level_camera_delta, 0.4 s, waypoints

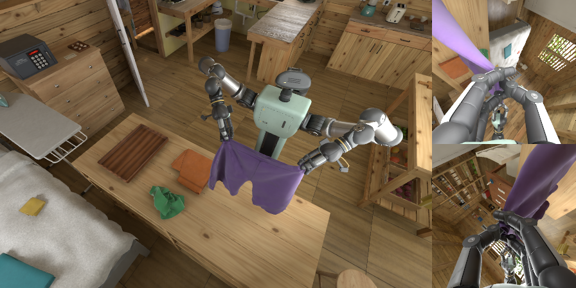R 62 690 556, 27 58 -77, 31 70 64, 0, tips 0 -4 143, 23 -9 142, 0 11 150, -23 -7 142. L 364 689 410, -77 58 -27, -31 -70 -64, 0, tips 0 -1 141, 23 10 141, 0 -14 151, -23 10 141. Base. Camera 1312, 2 80 60, 100 -2 0

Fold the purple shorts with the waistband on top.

R501501473498503502500t500517490i500500500m500477490r500498499 L500500467497500500500t500488492i500500500m500525489r500501499 B500500500
